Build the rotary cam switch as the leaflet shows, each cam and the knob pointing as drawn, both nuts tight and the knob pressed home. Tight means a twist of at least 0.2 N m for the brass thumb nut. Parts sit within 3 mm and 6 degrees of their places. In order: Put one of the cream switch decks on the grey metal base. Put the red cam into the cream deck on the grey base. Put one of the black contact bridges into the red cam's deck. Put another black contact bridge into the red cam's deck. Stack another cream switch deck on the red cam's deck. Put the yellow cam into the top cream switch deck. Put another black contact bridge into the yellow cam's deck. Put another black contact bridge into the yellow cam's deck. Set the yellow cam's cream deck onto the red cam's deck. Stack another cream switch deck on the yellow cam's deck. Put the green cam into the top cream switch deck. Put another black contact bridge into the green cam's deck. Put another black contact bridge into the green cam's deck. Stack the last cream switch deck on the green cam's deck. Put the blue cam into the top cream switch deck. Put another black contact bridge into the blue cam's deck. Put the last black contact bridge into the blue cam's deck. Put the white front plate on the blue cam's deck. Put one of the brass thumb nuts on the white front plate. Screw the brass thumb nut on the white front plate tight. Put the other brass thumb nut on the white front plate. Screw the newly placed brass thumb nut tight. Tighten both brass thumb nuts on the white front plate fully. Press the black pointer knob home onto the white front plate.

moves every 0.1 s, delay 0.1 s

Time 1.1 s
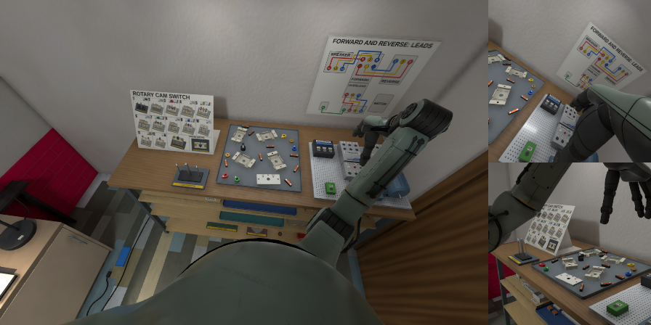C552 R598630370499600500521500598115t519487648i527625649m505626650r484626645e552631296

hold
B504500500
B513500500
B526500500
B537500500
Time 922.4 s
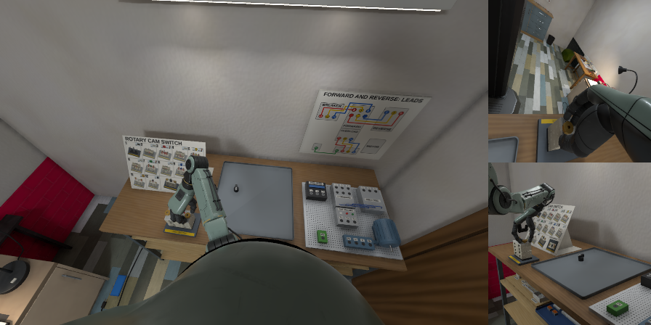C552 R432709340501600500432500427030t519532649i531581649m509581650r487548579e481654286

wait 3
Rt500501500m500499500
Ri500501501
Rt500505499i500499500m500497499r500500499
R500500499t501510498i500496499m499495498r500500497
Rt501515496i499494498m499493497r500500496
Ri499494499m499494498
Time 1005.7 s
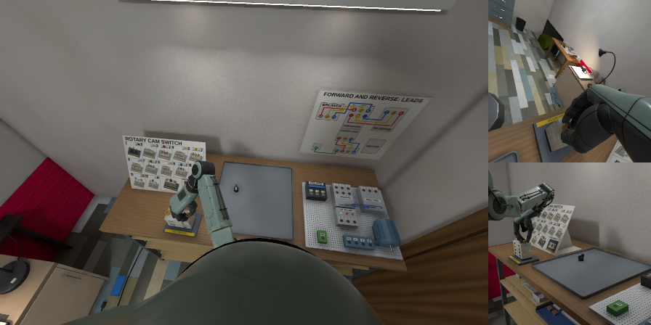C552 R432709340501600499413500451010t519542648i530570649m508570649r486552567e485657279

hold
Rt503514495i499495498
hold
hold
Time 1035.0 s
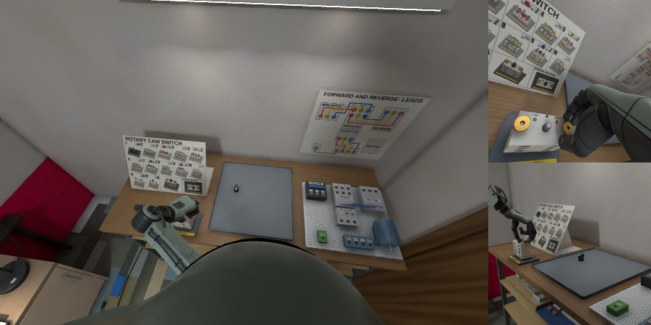C552 R432709340499600500553500585030t520532649i531581650m508581650r487548580e484663255

R500499500500483500500
R501500500500483501500
R501500500500484501500
R501500499501484500500
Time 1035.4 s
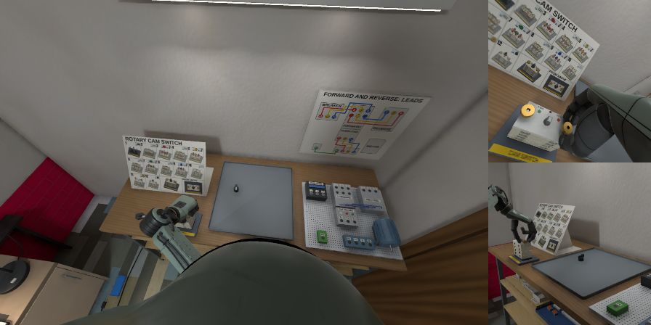C552 R432709340499600500531501595030t520532649i531581650m508581650r487548580e489664252

R500500500501484500500
R500501500500484501500
R500500500500484501500
R501500499500485500500
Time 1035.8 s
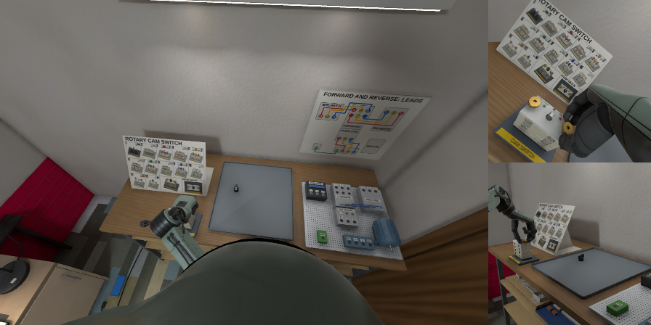C552 R432709340499600500507500600030t520532649i531581650m508581650r487548580e493664248

R501500499500485500500
R501501500500486500500
R500500500500487501500
R500500500500488501500
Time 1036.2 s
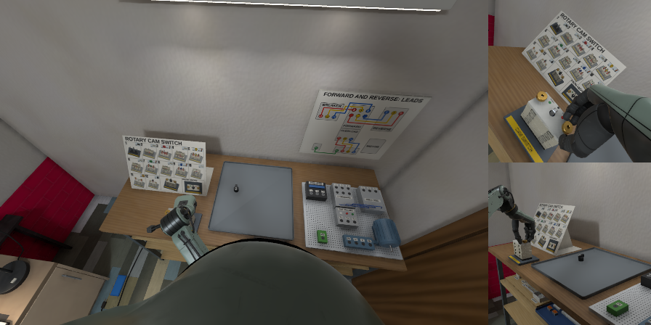C552 R432709340499600499484501599030t520532649i531581650m508581650r487548580e496664246

R501500500500489500500
R501500500500494500500
hold
hold
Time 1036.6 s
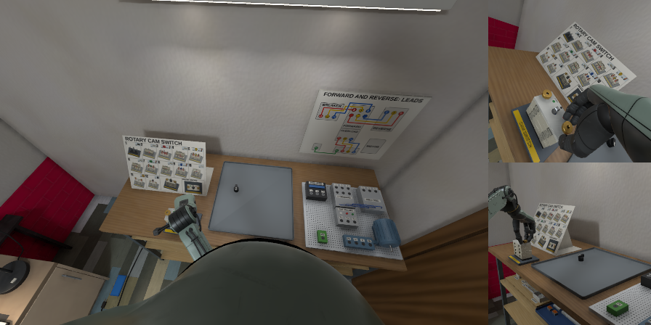C552 R432709340499600499469500595030t520532649i531581650m508581650r487548580e497664244

hold
hold
hold
hold
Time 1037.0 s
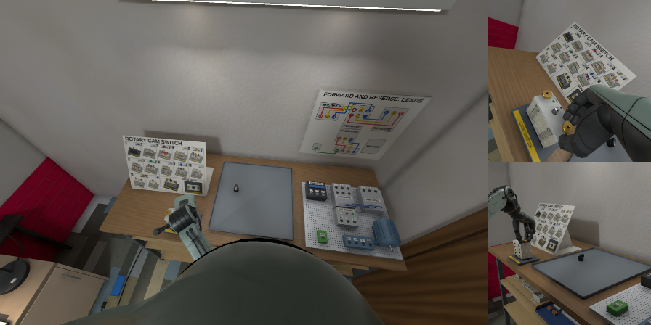C552 R432709340499600499469500595030t520532649i531581650m508581650r487548580e497664244

hold
Rt500501500i500498500m500498500
R500501500t500505499i499496499r500500499
Rt500501500i500498500m500499500r500499500
Rt500503500i500496500m500497500r500500501
Rt500503500i500496500m500495500r500500501
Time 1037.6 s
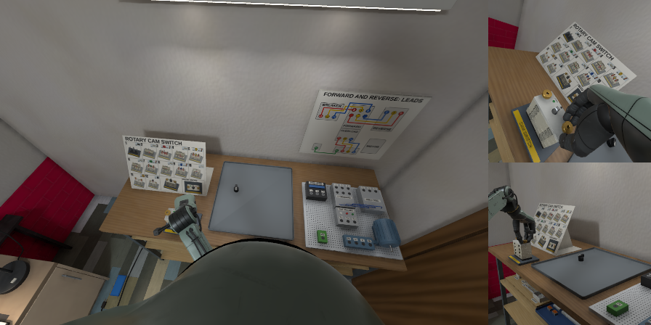C552 R432709340499600499469500595025t520535648i531578650m508579650r487548579e497664244

Rt500503500i500495500
Rt500503500i500497500m500495500
R500500499t500503500i500500499m500501500
Rt500503500i500501500
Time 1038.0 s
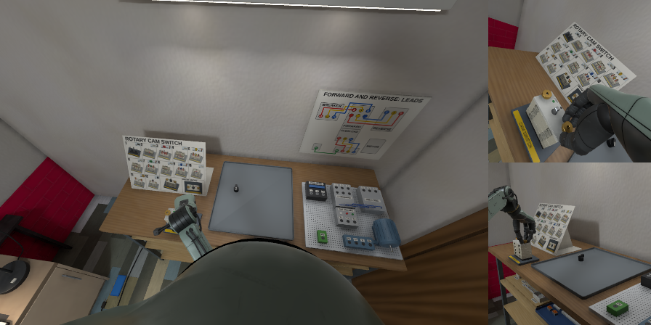C552 R432709340499600499469500595018t520537648i531574650m508575650r487548580e497664244

Rt500504500
hold
R500500500500503500500t499504500
R500500501500506500500t500502499i500498499m500498499
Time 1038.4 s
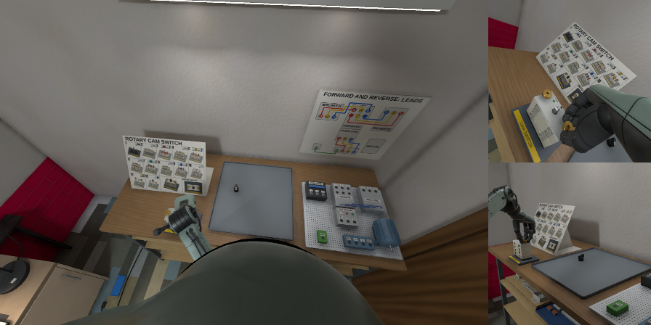C552 R432709340499600499469500595017t520540649i531575650m508577650r487548580e497664244

R499500501500507500500t501516495i498490497m499491497r500500497
R499500500500508500500t503528489i497484495m499485494r500500496
R499500500500508500500t504534485i497482494m499483493
R500499501501507500500t505535483i497483493r500500496
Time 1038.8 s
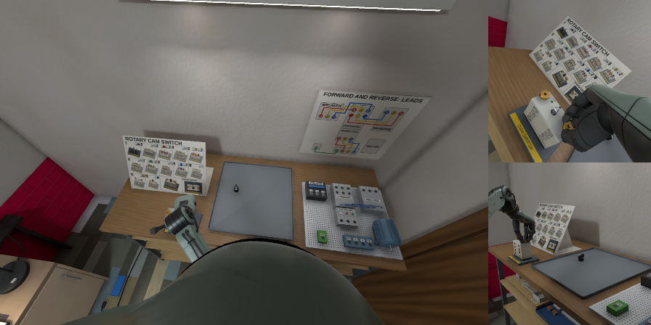C552 R432709340499600499479501598009t519544648i530571649m508573648r487548578e497664245

R500499501t506536482i497483493m500485493
R500499502500501500500r500500497
R500499502t506535483r500501497
Rr500501497
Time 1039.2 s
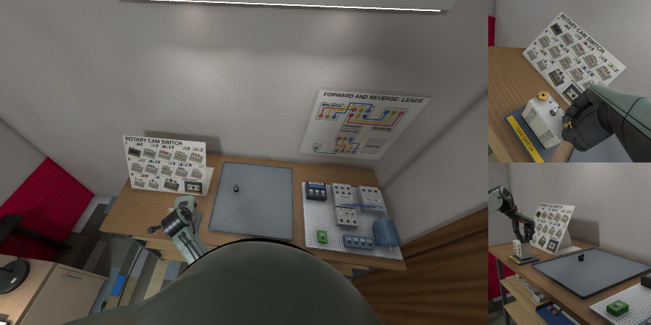C552 R432709340499600500486500599006t519545647i530570649m508571648r487548573e496664245

hold
R499499502500503500500r500501497
R499499502500506500500
R500499502500508500500
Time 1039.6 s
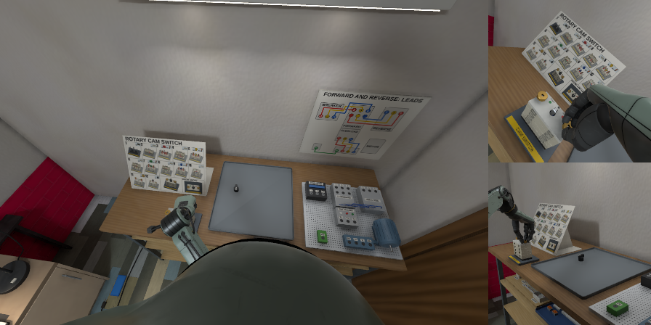C552 R432709340499600500488500599006t519545647i530570649m508571648r487549571e496664246

R499499502500508500500t506536482r500501498
R499499502500508500500
R500499502500507500500
hold
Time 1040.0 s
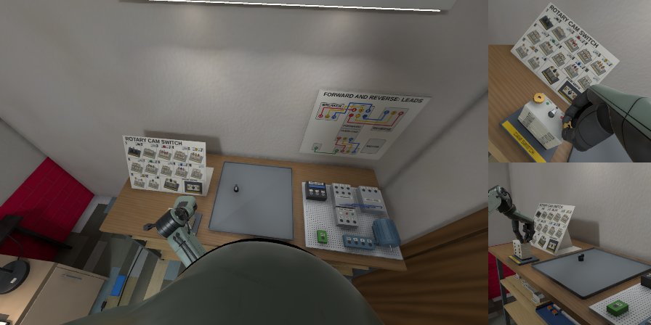C552 R432709340499600500500500600006t519545647i530570649m508571648r487551568e495664247

hold
R500499502500503500500
R500499502500507500500
R500499502500508500500
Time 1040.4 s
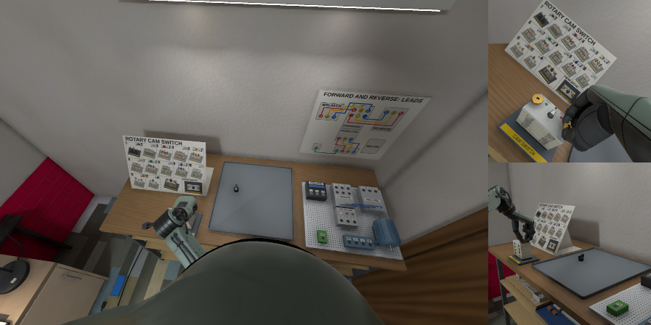C552 R432709340499600500506500600006t519545647i530570649m508571648r487551567e494664248

R500499502500508500500
R500499502500508500500
R500499502500507500500
hold
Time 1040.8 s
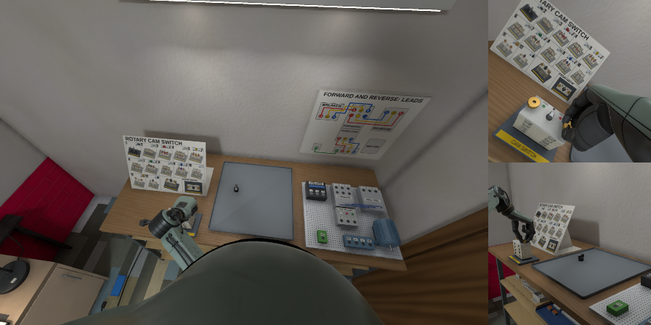C552 R432709340498600500518501598006t519545647i530570649m508571648r487551567e492664250

hold
R500499502500503500500
R500499502500507500500
R500499502500508500500
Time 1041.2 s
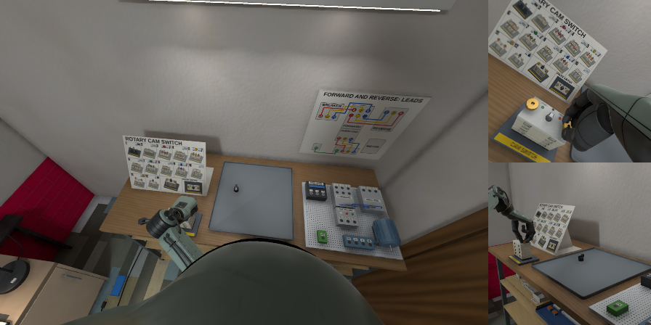C552 R432709340498600500523501597006t519545647i530570649m508571648r487551567e491664251

R500499502500508500500
R500499502500508500500
R501499502500507500500
hold
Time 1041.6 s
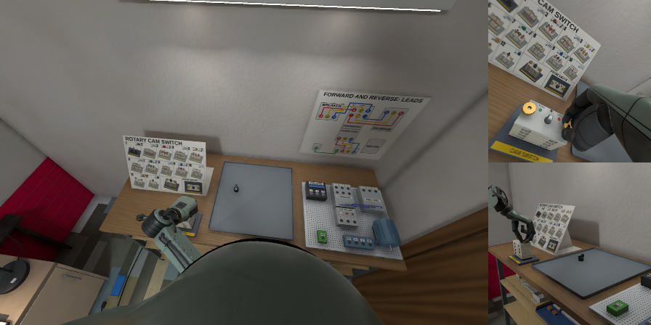C552 R432709340498600500534501594006t519545647i530570649m508571648r487551567e489664252

hold
R501500502500503500500
R501500502500507500500
R501499502500508499500
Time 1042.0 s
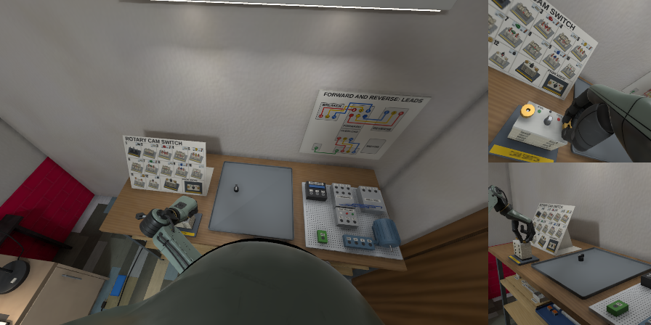C552 R432709340498600500540500592006t519545647i530570649m508570648r487551567e487663254

R501499502500508499500
R501499502500508500500
R501499502500507500500
R501499502500504500500
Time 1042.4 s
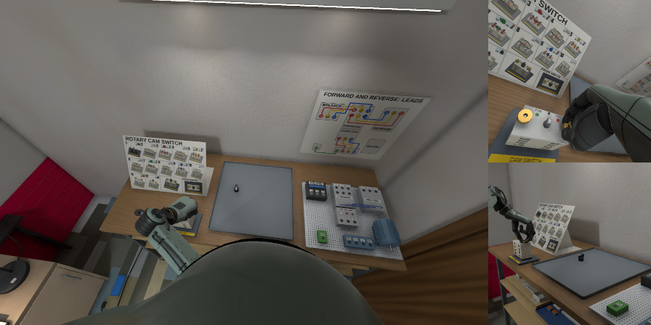C552 R433709340499600501549500587006t519545647i530570649m508570648r487551567e485663255

hold
hold
R501499502500503500500
R501499502500506500500
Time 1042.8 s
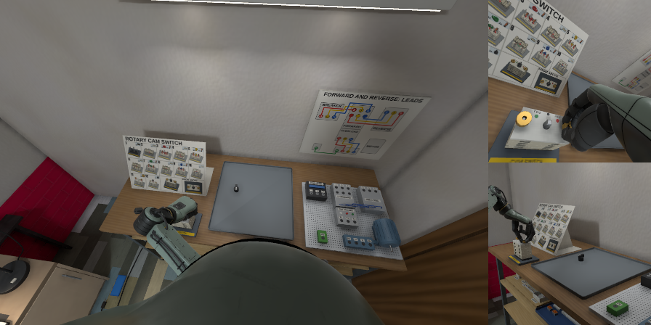C552 R432709340499600501552500585006t519545647i530570649m508570648r487551567e484663256

R501499502500508500500
R501499502500509500500
R501499502500508500500
R501499502500507500500
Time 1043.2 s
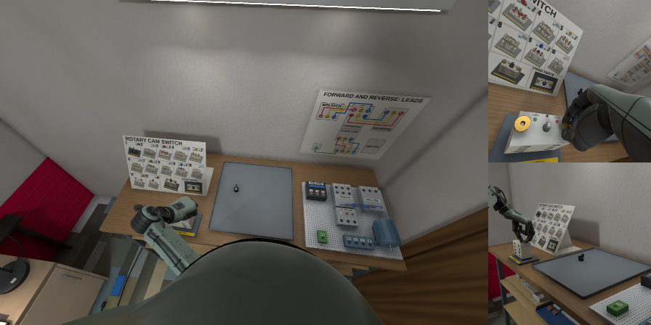C552 R432709340499600501563500578006t519545647i530570649m508570648r487551567e481662258

hold
hold
R501499502500504500500
R501499502500507500500
